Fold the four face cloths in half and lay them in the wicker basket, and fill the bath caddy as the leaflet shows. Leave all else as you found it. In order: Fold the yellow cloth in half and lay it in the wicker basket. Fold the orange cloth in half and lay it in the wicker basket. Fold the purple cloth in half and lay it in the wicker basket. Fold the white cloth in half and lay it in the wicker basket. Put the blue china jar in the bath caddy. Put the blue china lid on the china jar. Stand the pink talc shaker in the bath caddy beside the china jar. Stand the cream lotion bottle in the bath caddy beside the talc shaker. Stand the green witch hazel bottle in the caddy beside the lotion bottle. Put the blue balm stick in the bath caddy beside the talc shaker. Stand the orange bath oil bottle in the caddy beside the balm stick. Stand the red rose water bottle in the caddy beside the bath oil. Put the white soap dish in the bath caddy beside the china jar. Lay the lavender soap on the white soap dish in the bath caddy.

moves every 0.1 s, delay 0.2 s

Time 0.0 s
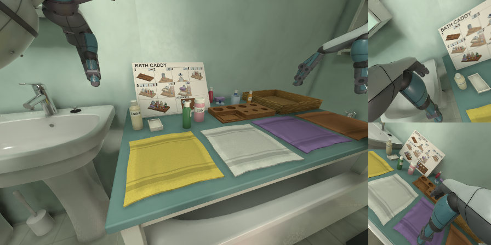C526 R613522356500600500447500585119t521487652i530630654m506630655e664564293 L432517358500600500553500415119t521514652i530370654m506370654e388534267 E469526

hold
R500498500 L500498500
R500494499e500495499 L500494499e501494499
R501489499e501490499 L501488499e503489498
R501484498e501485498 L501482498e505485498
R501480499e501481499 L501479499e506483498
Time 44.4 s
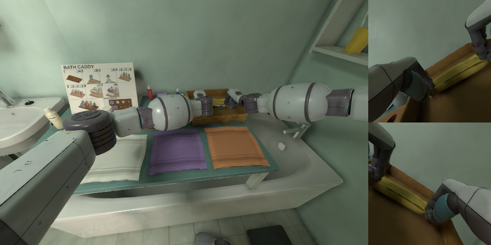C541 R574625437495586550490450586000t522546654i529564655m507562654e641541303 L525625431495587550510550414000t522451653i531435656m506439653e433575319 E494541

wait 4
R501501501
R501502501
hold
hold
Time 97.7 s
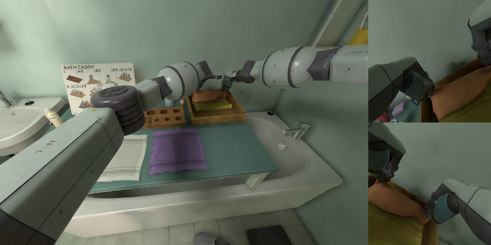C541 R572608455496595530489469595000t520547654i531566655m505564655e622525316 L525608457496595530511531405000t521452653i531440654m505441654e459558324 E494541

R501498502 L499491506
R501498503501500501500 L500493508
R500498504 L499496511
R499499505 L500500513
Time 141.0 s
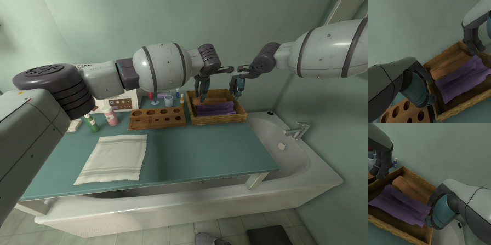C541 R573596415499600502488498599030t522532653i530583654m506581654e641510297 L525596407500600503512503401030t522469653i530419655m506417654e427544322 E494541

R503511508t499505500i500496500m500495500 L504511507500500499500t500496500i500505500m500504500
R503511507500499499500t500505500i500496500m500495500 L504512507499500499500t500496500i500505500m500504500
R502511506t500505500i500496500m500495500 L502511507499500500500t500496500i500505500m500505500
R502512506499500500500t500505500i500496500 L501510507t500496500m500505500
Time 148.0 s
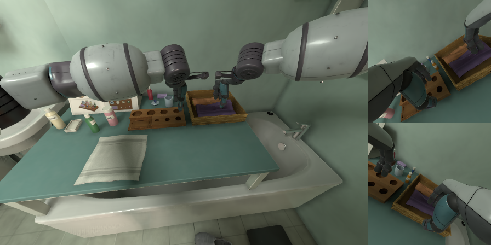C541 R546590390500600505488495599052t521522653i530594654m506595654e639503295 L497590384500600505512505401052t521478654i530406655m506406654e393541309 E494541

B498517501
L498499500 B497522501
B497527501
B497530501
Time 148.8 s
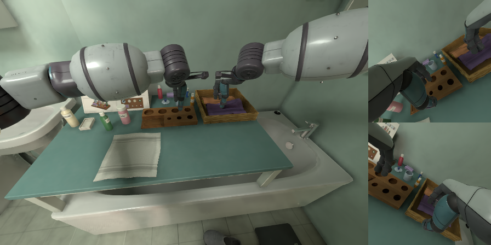C541 R546590390500600505488495599052t521522653i530594654m506595654e641503295 L497590384499600505512505401052t521478654i530406655m506406654e395541310 E494541

B496538501
B496537501
B496536501
B496534501
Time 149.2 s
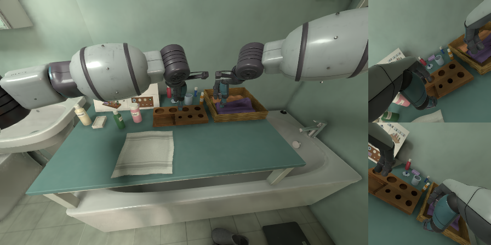C541 R546590390500600505488495599052t521522653i530594654m506595654e641503296 L497590384500600505512505401052t521478654i530406655m506406654e395541310 E494541

B496532501
B497528500
B498525500
B498520501
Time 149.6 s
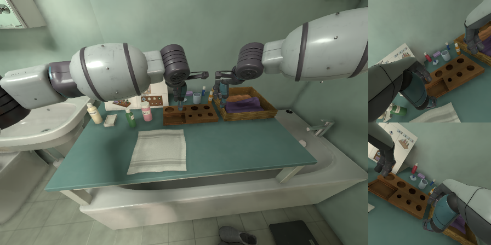C541 R546590390500600505488495599052t521522653i530594654m506595654e641503296 L497590384500600505512505401052t521478654i530406655m506406654e395541310 E494541

B498516501
B499510500
B499505500
hold
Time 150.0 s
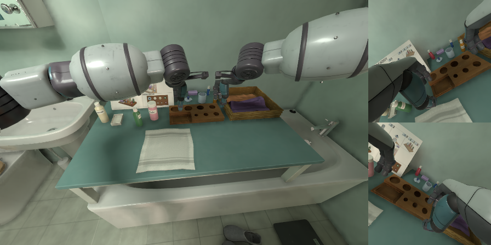C541 R546590390500600505488495599052t521522653i530594654m506595654e640503295 L497590384500600505512505401052t521478654i530406655m506406654e394541309 E494541

hold
hold
hold
hold
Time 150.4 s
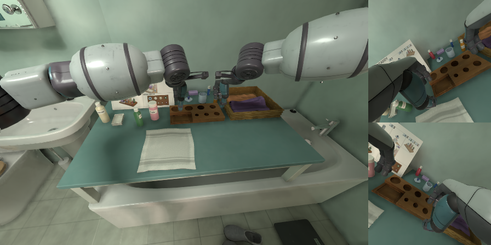C541 R546590390500600505488495599052t521522653i530594654m506595654e639503295 L497590384500600505512505401052t521478654i530406655m506406654e393541309 E494541

hold
hold
R499500499 L499500499
R490500493 L490501493
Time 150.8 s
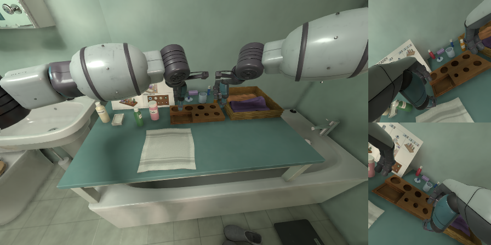C541 R546590390500600505488495599052t521522653i530594654m506595654e639503295 L497590384500600505512505401052t521478654i530406655m506406654e393541309 E494541

R478499485 L478501485
R464500476500501500500 L464502476500501500500e464501477
R455502470 L455504470e455501469
R454506469499501500500 L454507470499501500500e455503466
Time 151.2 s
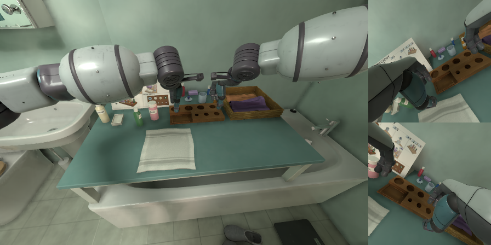C541 R540590386500600505489495599052t521522653i530594654m506595654e637502296 L491591380499600505512505401052t521478654i530406655m506406654e388542306 E494541

R459509471 L458510473e461505467
R465513474499501500500 L464513477498501500500e465506468
R469514476e478502518 L469515479e470507470
R473516477499501500500e485516518 L473515480499501500500e475507473
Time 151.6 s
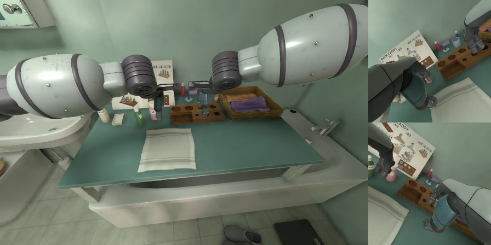C541 R522593373500600505490495599052t521522653i530594654m506595654e628499303 L473594368500600505510505401052t521478654i530406655m506406654e371543293 E494541

R477516478e488520517 L476515480499502500500e478506475
R483517481499501500500e489516514 L481517482
R486516484e492516512 L486516485
R490518485500501500500e497523511 L492517487499501500500
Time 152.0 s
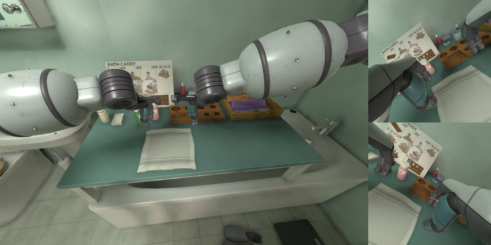C541 R511599363500600504492496600052t521522653i530594654m506595654e620503311 L461600359500600504508504400052t521478654i530406655m506406654e360546281 E494541

R494519488500501500500e498521509 L496519489
R497522489499501500500e496518508 L499524490
R498526490498500500500 L500528491499500500500
R499529492 L500528494
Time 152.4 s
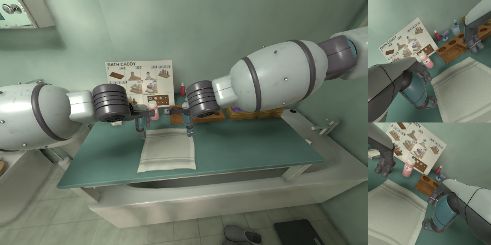C541 R507607358500600504493496600052t521522653i530594654m506595654e617511315 L458608354500600503507503400052t521478654i530406655m506406654e355549275 E494541

R500529495499500500500 L500527497499500500500
R500526498 L500525499499500500500
R500523500 L500522500e501509500
R500516500 L500516501e501504501
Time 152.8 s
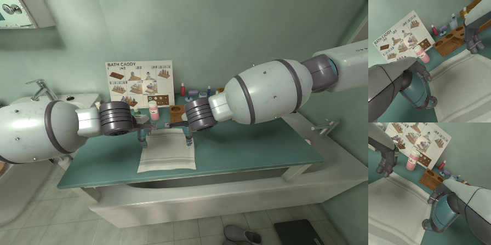C541 R507619354500600502493498600052t521522653i530594654m506595654e616518318 L458620351500600502507502400052t521478654i530406655m506406654e355555274 E494541

R500510500 L500510500
R500505500
L500501499
hold
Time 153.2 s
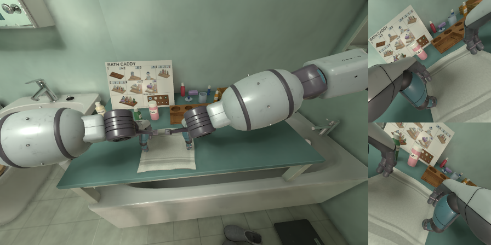C541 R507625354500600502493498600052t521522653i530594654m506595654e614522320 L458626351500600502507502400052t521478654i530406655m506406654e356557274 E494541

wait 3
L501500500
R501500500 L502500500
hold
hold
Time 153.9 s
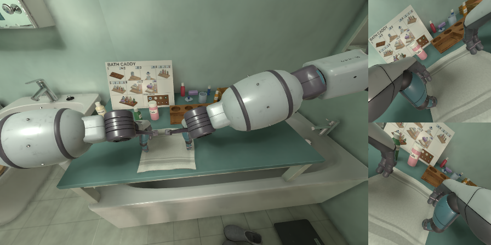C541 R507625355500600502493498600052t521522653i530594654m506595654e614523320 L458626351500600502507502400052t521478654i530406655m506406654e356558274 E494541

hold
R500503501 L499503500
R500507501 L499506500
R499508502 L499507500
R499507502 L500506501
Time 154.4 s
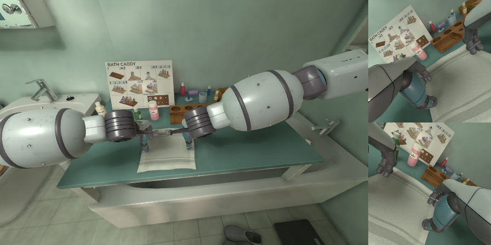C541 R507626355500600502493498600052t521522653i530594654m506595654e614523320 L459626351500600502507502400052t521478654i530406655m506406654e356558274 E494541

R499507501 L499506501
R499507500 L499507500
hold
Rt501500500
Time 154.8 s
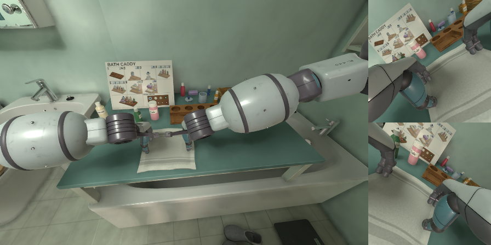C541 R507629355500600502493498600052t521522653i530594654m506595654e613525321 L458629352500600502507502400052t521478654i530406655m506406654e356559274 E494541

hold
Lt500501500
Rt501502500i500499500m500499500 Lt500496500i500502500m500501500
Rt501505500i500496500m500496500 Lt500493500i500505500m500505500
Lt500494500
R499501498t501505500i500496500m500496500 L500501498t500495500i500505500m500505500
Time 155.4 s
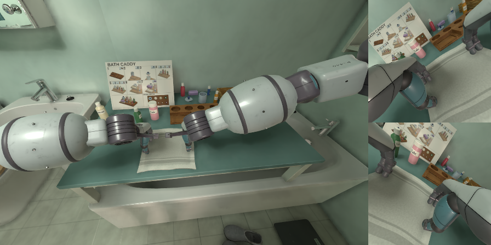C541 R507630355500600502493498600052t521522653i530594654m506595654e613525321 L458630352500600502507502400051t521478653i530406655m506406654e356560274 E494541

R499501497t500504500i500496500m500496500 L500501496t500495500i500506500m500505500
R500501496t500504500m500496500 L500501495
R500501495t501503500i500496500m500496500 L500501494t500496500i500506500m500504500
R500501495t501503500i500497500m500496500 L500501494t500496500i500506500m500504500
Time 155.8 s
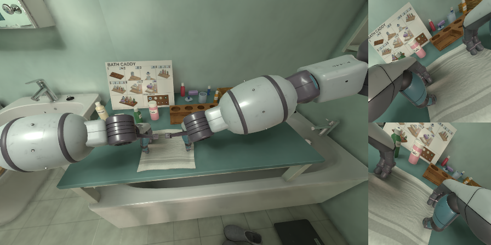C541 R507630355500600502493498600042t521527653i530589654m506590654e613525321 L458630351500600502507502400038t522471653i530412655m506412654e356560274 E494541

R500501495t500503500i500497500m500496500 L500501494t500496500i500506500m500504500
R500501495t500503500i500497500m500496500 L500501495t500496500i500506500m500504500
R500501494t500503500i500497500m500496500 L500501495t500496500i500506500m500504500
R501501494t500502500i500497500m500496500 L500501495t500497500i500506500m500504500
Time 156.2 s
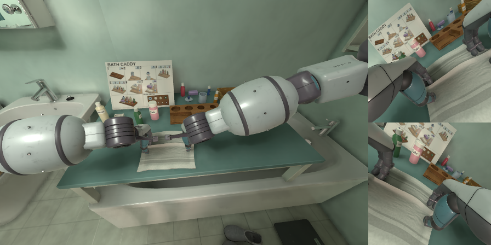C541 R507630353500600502493498600032t521532653i530585654m506585654e613525321 L458630348500600502507502400026t522465653i530419655m506417654e355560273 E494541

R501501494t500502500i500497500m500496500 L499501495t500497500i500507499m500504500
R501500495t500502501i500497501m500496501 L500501495t499497500i500507499m500504500
R501500495i500497501m500496501 L500501495t499497500i500507499m500504500
Rt500502500i500496500m500495500 Lt500497500i500505500m500504500e500497500
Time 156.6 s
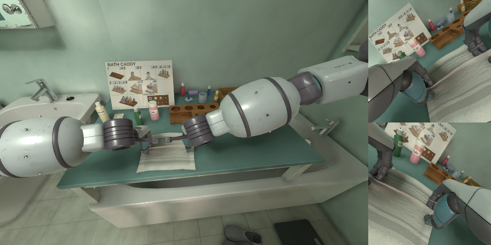C541 R507630351500600502493498600025t521536653i530582654m506581654e613525321 L458630347500600502507502400017t522460653i530425655m506421654e354561272 E494541

Rt500504500i500493500m500494500 Lt500497500i500505500m500504500
Rt500504500i500494500m500494500 Lt500496500i500506500m500505500
R500501500t500504500i500494500m500495500 Lt500496500i500507499m500505500
Rt500505500i500493499m500494499 Lt500495500i500503499m500505500
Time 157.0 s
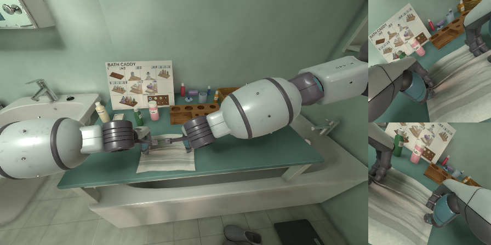C541 R507630349500600502493498600017t522539653i530576655m506575655e613525321 L458630345500600502507502400008t522457653i530430655m506426654e354560272 E494541

Rt500505499i500493499m500494499 Lt500499500m500505500
Rt500506500i500493500m500494500 Lm500506499
Rt500507500i500494500m500495500 Lm500507499
Rt500501499i500493499m500494499 Lm500507499
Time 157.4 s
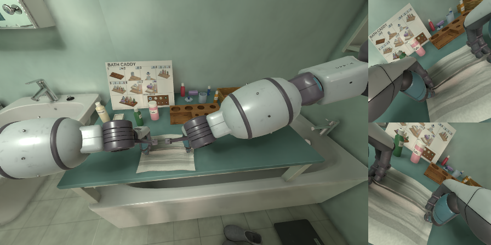C541 R507630349500600502493498600009t522541654i530571655m506570655e613525321 L458630345500600502507502400005t522456654i530431656m506430655e354560272 E494541

Rt500501499i500492498m500493499 Lm500507499
Rt501517495i499488496m500495498 Lt500489497i500507498m500503498
Rt502530490i499481492m500493496 Lt502476492i499516494m501507495
Rt504540484i498476488m501491493 Lt504465486i499523490m501511493
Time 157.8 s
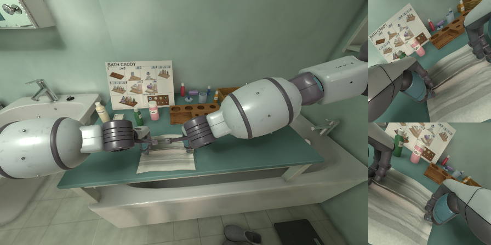C541 R507630349500600502493498600003t522541654i530566656m506564655e613525321 L458630345500600502507502400005t522458654i530431655m506435656e354560272 E494541

Rm501490494 Lt504463484i498524489m501512493
Ri497476489 Li499524489
Lt504465485
hold
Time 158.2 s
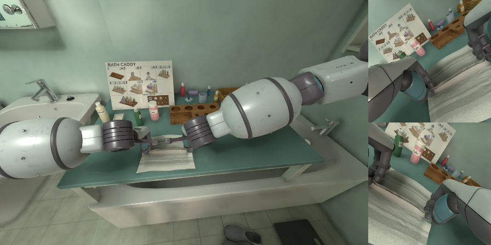C541 R507629349500600502493498600000t521546653i532564655m506562654e613525321 L458630345500600502507502400001t522455653i529433655m506434655e354560272 E494541

hold
R501501501 L500501501
R501500500 L500500501
R501498500 L500498501
R501495501 L500496501m501512494
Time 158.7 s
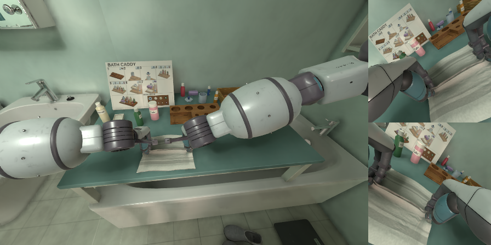C541 R507629349500600502493498600000t520546653i530564655m506563654e614525321 L459629345500600502507502400000t522454653i530433655m506435654e354560272 E494541

R500494501e502500499 L500494500
R499494501 L500494500
R500494500 L500494500
R500495499 L500496499
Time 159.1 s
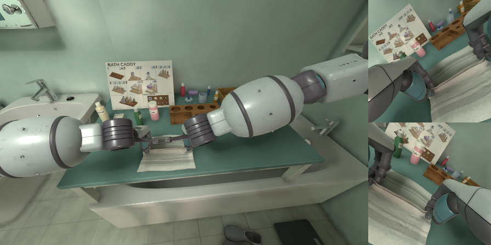C541 R507628349500600502493498600000t520546653i530564655m506563654e614525321 L459629345500600501507501400000t522454653i530433655m506435654e354560272 E494541

R499493500 L500493501
R499493501 L500493501
R500493501 L500494500
R500494501 L500494500
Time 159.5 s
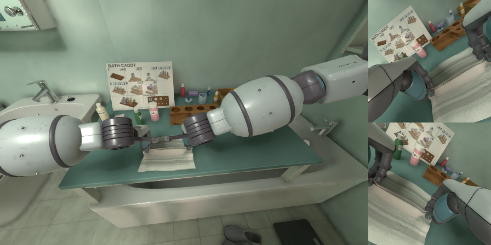C541 R507627349500600502493498600000t520546653i530564655m506563654e614525320 L459627346500600502507502400000t522454653i530433655m506435654e354559272 E494541

R500496500 L500495500
R499497499 L501496500
hold
R500499500
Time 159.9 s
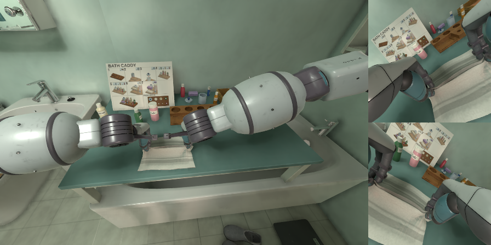C541 R507624350500600502493498600000t520546653i530564655m506563654e615523320 L459625346500600502507502400000t522454653i530433655m506435654e354558272 E494541

hold
hold
R500498500 L500498501
R500496500 L500496501
R500494500500499500500 L499492500
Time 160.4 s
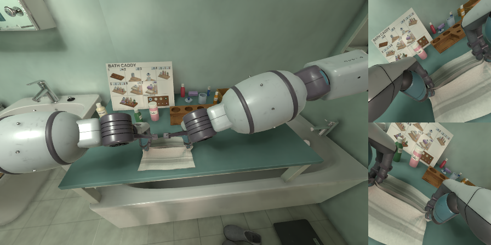C541 R506624349500600502493498600000t520546653i530564655m506563654e615523320 L459624346500600502507502400000t522454653i530433655m506435654e354558272 E494541

R501493500 L499490500500499500500
R501491500500499500500 L499489500
R500490500 L500489500500499500500
R500489499500499500500 L500489499
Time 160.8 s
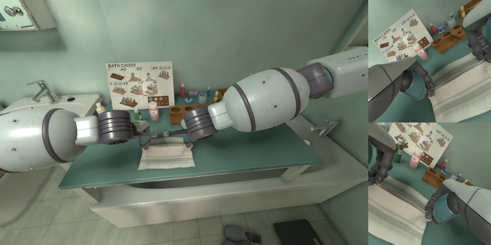C541 R507622350500600502492498600000t520546653i530564655m506563654e615521319 L459621346500600502507502400000t522454653i530433655m506435654e354557272 E494541

R501488499 L500489499500499501500
R501487499500499500500 L500488500500498501500
R501487500500499500500 L501487500
R501487501500499500500 L500487500500499500500e499490501
